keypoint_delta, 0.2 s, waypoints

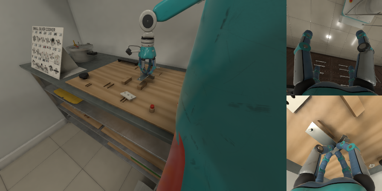R 19 215 481, 0 100 0, 50 0 87, 7, tips 0 -9 122, 16 0 123, 0 11 123, -16 0 122. L -344 142 -231, 0 100 0, 87 0 50, 126, tips 0 73 123, 73 0 123, 0 -73 123, -73 0 123. Base. Head -60 38. Camera 295, 0 62 79, 100 0 0

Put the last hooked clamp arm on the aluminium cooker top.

R501496500502500506496500495t500512492i480500489m500481488r519500489 L500499500 B500500500 E501500
